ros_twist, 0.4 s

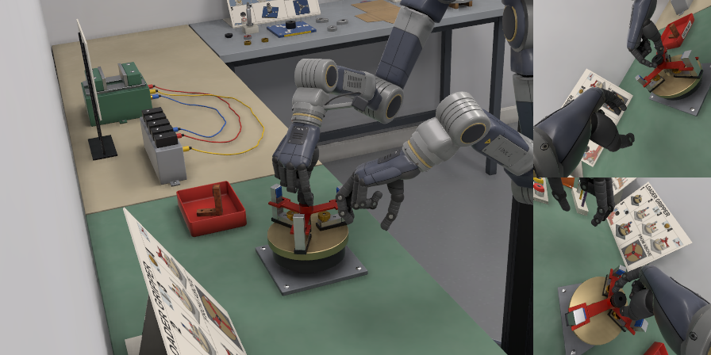R 496 112 1007, 0 0 -100, 64 77 0, 5, tips -1 32 124, 31 60 125, 6 45 70, -10 41 62, -21 41 56. L 430 297 1041, 25 6 -97, -89 42 -20, 46, tips 15 -16 125, 24 -77 125, 6 -77 125, -10 -40 66, -21 -39 59. Base. Camera 785 1346 1673, -15 -88 -44, -97 21 -8

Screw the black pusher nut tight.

right_twist: {linear: {x: 0.000, y: 0.000, z: 0.000}, angular: {x: 0.00, y: 0.00, z: 0.00}}
right_gripper: {position: 0.000}
right_thumb: {thumb_x: 0.011, thumb_y: -0.006, thumb_z: 0.002}
right_index: {index_x: -0.009, index_y: 0.005, index_z: 0.002}
right_middle: {middle_x: 0.000, middle_y: 0.000, middle_z: 0.000}
right_ring: {ring_x: 0.000, ring_y: 0.000, ring_z: 0.000}
right_little: {little_x: 0.000, little_y: 0.000, little_z: 0.000}
left_twist: {linear: {x: 0.000, y: 0.000, z: 0.000}, angular: {x: 0.00, y: 0.00, z: 0.00}}
left_gripper: {position: 0.047}
left_thumb: {thumb_x: 0.000, thumb_y: 0.000, thumb_z: 0.000}
left_index: {index_x: 0.000, index_y: 0.000, index_z: 0.000}
left_middle: {middle_x: 0.000, middle_y: 0.000, middle_z: 0.000}
left_ring: {ring_x: 0.000, ring_y: 0.000, ring_z: 0.000}
left_little: {little_x: 0.000, little_y: 0.000, little_z: 0.000}
cmd_vel: {linear: {x: 0.000, y: 0.000}, angular: {z: 0.000}}
